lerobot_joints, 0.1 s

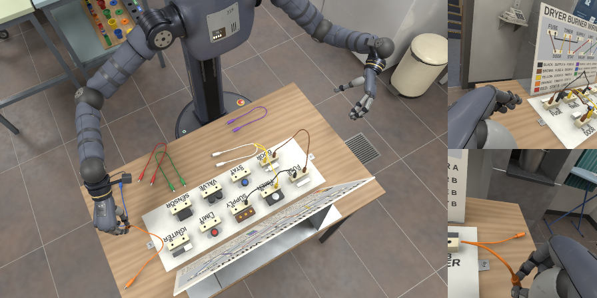R joints 3 65 13 85 58 -61 31, 525 -609 77, 19 19 -96, 82 -58 5, 0, tips 13 35 124, 16 56 126, 7 45 65, -10 42 58, -22 41 53. L joints 23 36 3 96 89 -78 13, 539 236 139, -15 -79 -59, -96 25 -9, 96, tips 15 12 123, 21 -106 124, 4 -106 125, -13 -107 122, -28 -104 102. Torso joints 671. Camera 941 -442 1131, -42 20 -89, 51 86 -4
{"right_j1.pos": 3.3, "right_j2.pos": 64.8, "right_j3.pos": 12.9, "right_j4.pos": 84.9, "right_j5.pos": 57.8, "right_j6.pos": -60.6, "right_j7.pos": 30.7, "right_grip.pos": 0, "right_thumb_x.pos": 13.2, "right_thumb_y.pos": 35.1, "right_thumb_z.pos": 124.2, "right_index_x.pos": 16.3, "right_index_y.pos": 56.4, "right_index_z.pos": 125.7, "right_middle_x.pos": 6.8, "right_middle_y.pos": 44.5, "right_middle_z.pos": 65.3, "right_ring_x.pos": -9.9, "right_ring_y.pos": 42.5, "right_ring_z.pos": 57.8, "right_little_x.pos": -21.9, "right_little_y.pos": 41.3, "right_little_z.pos": 52.6, "left_j1.pos": 23.3, "left_j2.pos": 35.6, "left_j3.pos": 3.0, "left_j4.pos": 95.8, "left_j5.pos": 88.8, "left_j6.pos": -78.3, "left_j7.pos": 12.8, "left_grip.pos": 100, "left_thumb_x.pos": 15.0, "left_thumb_y.pos": 12.0, "left_thumb_z.pos": 123.1, "left_index_x.pos": 21.1, "left_index_y.pos": -105.7, "left_index_z.pos": 124.2, "left_middle_x.pos": 4.0, "left_middle_y.pos": -106.2, "left_middle_z.pos": 125.3, "left_ring_x.pos": -12.5, "left_ring_y.pos": -106.9, "left_ring_z.pos": 121.5, "left_little_x.pos": -28.1, "left_little_y.pos": -104.4, "left_little_z.pos": 102.2, "t1.pos": 671.1}

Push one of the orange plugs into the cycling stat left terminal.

{"right_j1.pos": -6.3, "right_j2.pos": 61.1, "right_j3.pos": 25.4, "right_j4.pos": 87.5, "right_j5.pos": 65.2, "right_j6.pos": -59.7, "right_j7.pos": 27.5, "right_grip.pos": 0, "right_thumb_x.pos": 15.2, "right_thumb_y.pos": 43.1, "right_thumb_z.pos": 122.2, "right_index_x.pos": 17.3, "right_index_y.pos": 48.5, "right_index_z.pos": 123.3, "right_middle_x.pos": 6.8, "right_middle_y.pos": 44.4, "right_middle_z.pos": 63.2, "right_ring_x.pos": -9.9, "right_ring_y.pos": 42.6, "right_ring_z.pos": 57.5, "right_little_x.pos": -21.8, "right_little_y.pos": 41.7, "right_little_z.pos": 51.5, "left_j1.pos": 23.3, "left_j2.pos": 35.6, "left_j3.pos": 3.0, "left_j4.pos": 95.8, "left_j5.pos": 88.7, "left_j6.pos": -78.3, "left_j7.pos": 12.8, "left_grip.pos": 100, "left_thumb_x.pos": 15.0, "left_thumb_y.pos": 12.0, "left_thumb_z.pos": 123.1, "left_index_x.pos": 21.1, "left_index_y.pos": -105.6, "left_index_z.pos": 124.2, "left_middle_x.pos": 4.0, "left_middle_y.pos": -106.2, "left_middle_z.pos": 125.3, "left_ring_x.pos": -12.6, "left_ring_y.pos": -106.9, "left_ring_z.pos": 121.5, "left_little_x.pos": -28.2, "left_little_y.pos": -104.4, "left_little_z.pos": 102.2, "t1.pos": 671.0}
